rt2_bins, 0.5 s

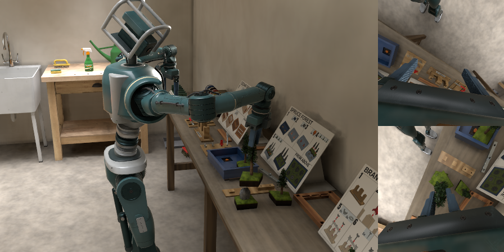R 426 -368 277, -9 12 -99, 82 57 -1, 25. L 269 329 314, 0 0 -100, -29 96 0, 110. Base. Camera -241 -1736 877, 27 90 -34, 96 -28 0

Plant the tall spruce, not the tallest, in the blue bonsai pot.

0 126 225 121 127 128 78 254 128 128 128 128 128 128 0 128 128 128
